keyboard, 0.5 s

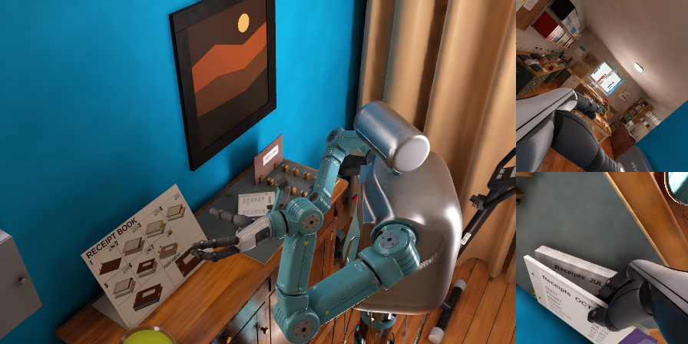R 8 1261 1474, -91 -1 41, -5 99 -9, 1, tips 16 37 125, 22 53 125, 5 52 125. L -134 728 793, -97 0 24, 24 0 97, 96, tips 15 12 123, 21 -106 124, 4 -106 125. Base. Camera 1339, -2 59 81, 100 3 0

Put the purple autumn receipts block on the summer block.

R> a3 f6 s24 k6 q2 l14 z7 thumb -2 -27 9 index 1 14 4 middle 2 14 5
